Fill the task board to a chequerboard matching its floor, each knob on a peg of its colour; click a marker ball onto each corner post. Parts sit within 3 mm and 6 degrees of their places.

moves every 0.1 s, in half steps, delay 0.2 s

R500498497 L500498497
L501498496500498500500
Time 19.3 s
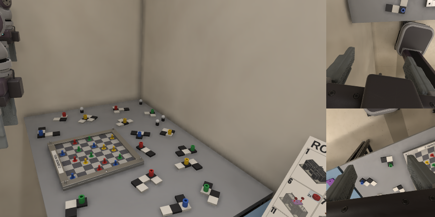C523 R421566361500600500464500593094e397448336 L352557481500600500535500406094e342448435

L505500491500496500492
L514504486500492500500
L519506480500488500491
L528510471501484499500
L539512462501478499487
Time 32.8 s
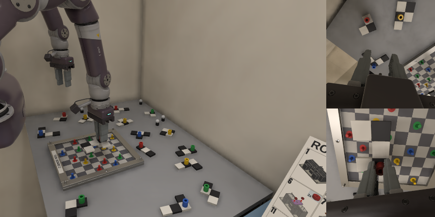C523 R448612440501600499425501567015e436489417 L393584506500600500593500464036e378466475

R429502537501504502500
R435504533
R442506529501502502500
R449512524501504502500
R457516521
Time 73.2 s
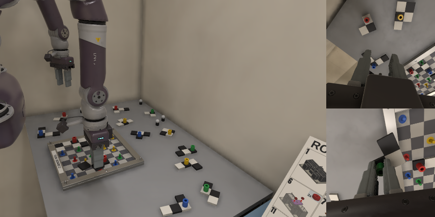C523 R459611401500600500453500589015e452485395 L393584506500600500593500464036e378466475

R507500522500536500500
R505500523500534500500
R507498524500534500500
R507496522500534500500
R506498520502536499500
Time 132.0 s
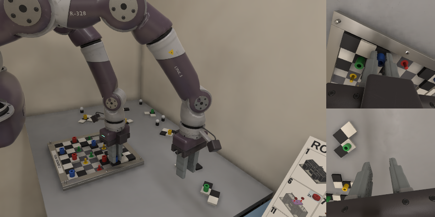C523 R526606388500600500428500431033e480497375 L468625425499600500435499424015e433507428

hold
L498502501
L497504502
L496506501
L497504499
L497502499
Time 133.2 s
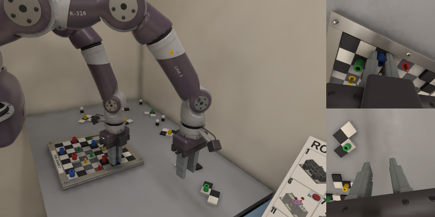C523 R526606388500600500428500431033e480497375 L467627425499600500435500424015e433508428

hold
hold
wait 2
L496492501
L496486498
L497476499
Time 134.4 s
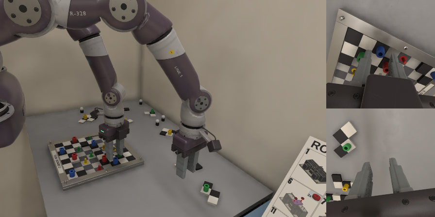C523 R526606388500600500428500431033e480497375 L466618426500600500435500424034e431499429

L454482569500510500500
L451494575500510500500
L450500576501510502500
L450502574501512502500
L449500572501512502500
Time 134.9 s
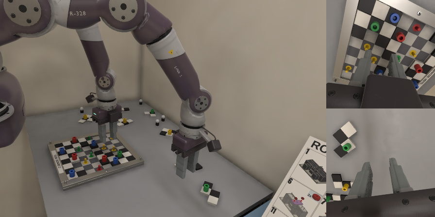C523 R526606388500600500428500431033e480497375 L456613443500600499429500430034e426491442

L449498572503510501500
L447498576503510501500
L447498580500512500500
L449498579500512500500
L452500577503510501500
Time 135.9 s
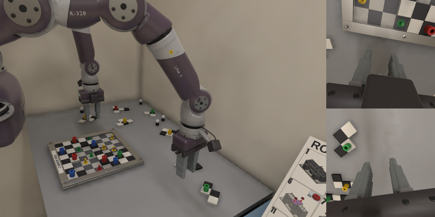C523 R526606388500600500428500431033e480497375 L430612485500600499415500447034e410489474

L459502565502510499500
L461506561503508501500
L462510559501508502500
L466512554501508502500
L471514548503506501500
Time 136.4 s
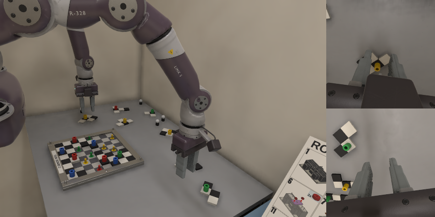C523 R526606388500600500428500431033e480497375 L418614504500600500411500455034e401491487

L475522538503506501500
L478530529
L486534519500502500500
L493534507
L496528501
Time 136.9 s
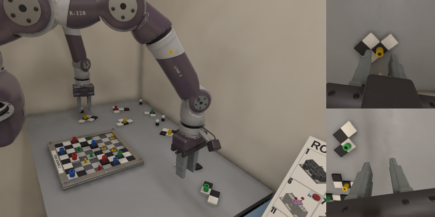C523 R526606388500600500428500431033e480497375 L412620515500600500409500459034e397499494

L497524499
L497520499
L498516501
L498512501
L499508498
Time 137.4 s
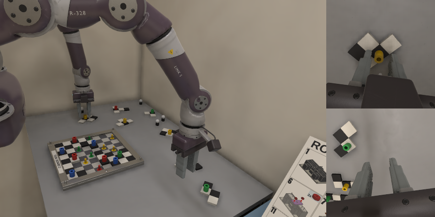C523 R526606388500600500428500431033e480497375 L411627515500600500409500459034e398504495

hold
L499500498
hold
L500498500500500500466
hold
L497498499
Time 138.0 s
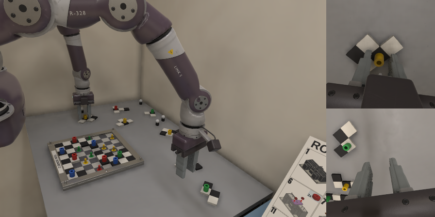C523 R526606388500600500428500431033e480497375 L411630516500600500409500459034e398506496

hold
hold
L499498498
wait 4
L501498497
hold
hold
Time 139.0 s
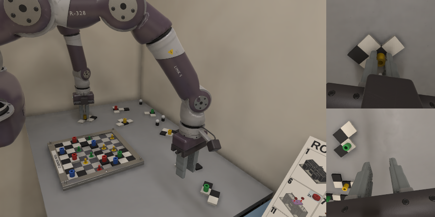C523 R526606388500600500428500431033e480497375 L411629516500600500409500459016e398506496

hold
L499492498
L499484498
L500474500
L502466499
L504456492500498500500
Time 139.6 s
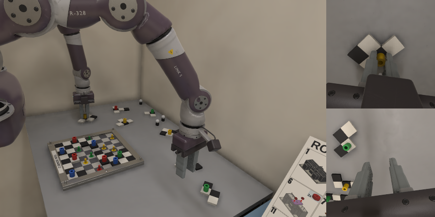C523 R526606388500600500428500431033e480497375 L411627515500600500409500459016e398503495

L510450482500494500500
L521448467500488500500
L535452451500484500500
L545466437500480500500
L552480430497476499500
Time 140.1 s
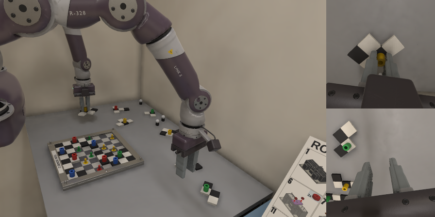C523 R526606388500600500428500431033e480497375 L415615510500600501412500453016e400491487

L552490427497474499500
Re501504502 L550498426499474498500e546494458
L550500426499474498500
L550500426497474499500
L551502425497476499500
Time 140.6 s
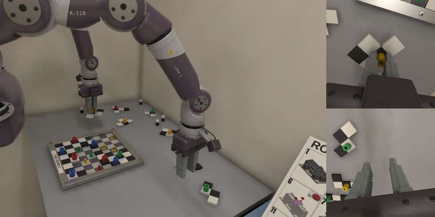C523 R526606388500600500428500431033e480497375 L430611491500600501425500434016e411488474

L551502425499476498500
L551500421500474500500
L551496421499474498500
L549496429499476498500
L546500436497476499500
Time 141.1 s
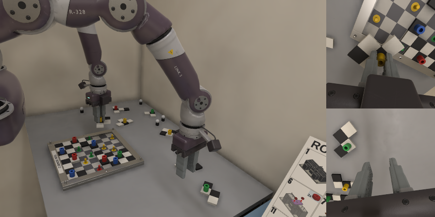C523 R526606388500600500428500431033e480497375 L444611470499600501443500418016e421489458

L544504443497478499500
L538508449499482498500
L533514452499484498500
L531518456499486498500
L523522466499490498500
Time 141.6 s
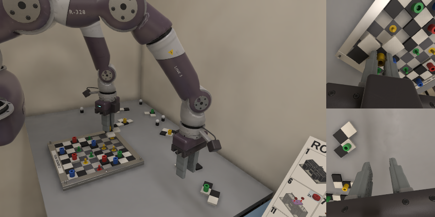C523 R526606388500600500428500431033e480497375 L456612454499600500461500408016e427493447

L515526478499492498500
L508524490
L501520497
L496514501
L498508501
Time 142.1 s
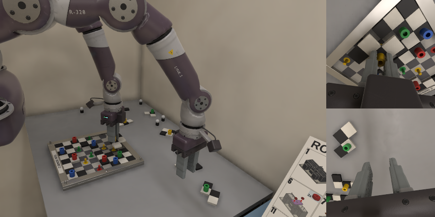C523 R526606388500600500428500431033e480497375 L461619447500600500468500405016e430500443

hold
L497500499
hold
hold
hold
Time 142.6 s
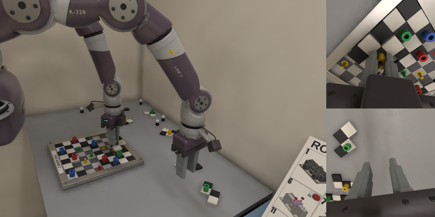C523 R526606388500600500428500431033e480497375 L461621447500600500468500405016e431501443

hold
L497498502
hold
L497498502
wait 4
L494500499
L494504499
L496504501
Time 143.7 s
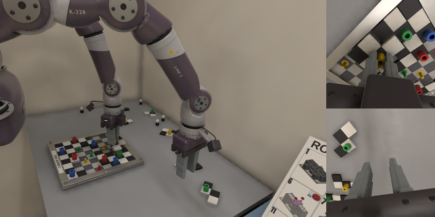C523 R526606388500600500428500431033e480497375 L461621448500600500468500405016e431501444

L496504501
L496504501
L498504501
L498506501
hold
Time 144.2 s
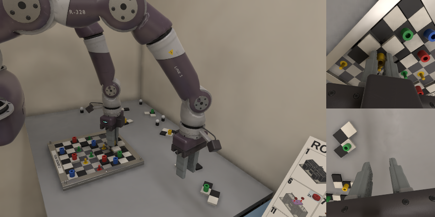C523 R526606388500600500428500431033e480497375 L461623448500600500468500405016e431502444

L497502499
hold
hold
hold
hold
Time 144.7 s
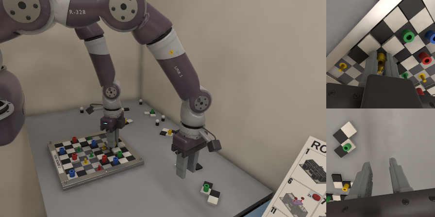C523 R526606388500600500428500431033e480497375 L461624448500600500468500405016e431503444

L497502502
L498504501
L500504500
L500504500
L498504501
L496506501
L496506501
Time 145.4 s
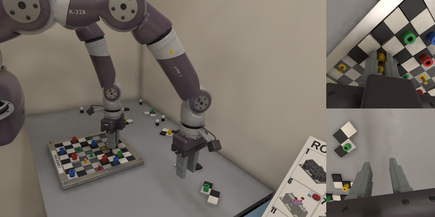C523 R526606388500600500428500431033e480497375 L461625448500600500468500405016e432504444

L497504499
hold
hold
L498498501
hold
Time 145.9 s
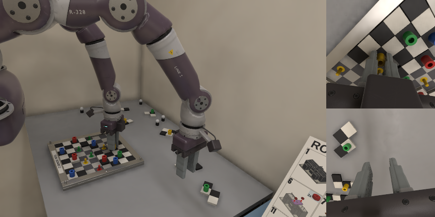C523 R526606388500600500428500431033e480497375 L461627448500600500468500405016e432506444

hold
L498498501500500500518
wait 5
L497494499
L496488501
L496476501
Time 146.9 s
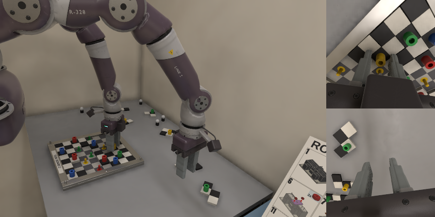C523 R526606388500600500428500431033e480497375 L461627448500600500468500405034e432506444

L496466501
L497458509
L498456523
L501462542500502500500
L502470561501504502500
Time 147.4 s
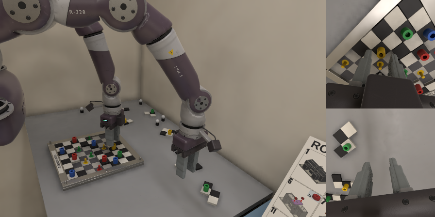C523 R526606388500600500428500431033e480497375 L461619449500600500468500405034e429497445

L502480580500504500500
L500490591500506500500
L497496590
L496500589502504499500
L498502588502506499500
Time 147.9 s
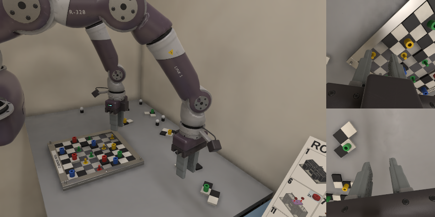C523 R526606388500600500428500431033e480497375 L462613469500600499464499407034e426496459

L497502586503506501500
L496498584503504501500
L497496579502504499500
L499500570502504499500
L499508563500504500500
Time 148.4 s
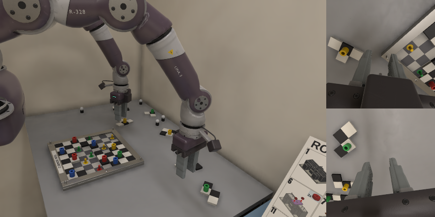C523 R526606388500600500428500431033e480497375 L461613493500600500460499409034e423502472

L500514558
L497520550502502499500
L498526540
L499530527502502499500
L500532514
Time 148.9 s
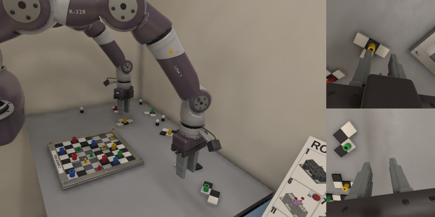C523 R526606388500600500428500431033e480497375 L462616508500600499457499410034e421509479

L499532506
L498528501
L496524498
L499518498
L499516498
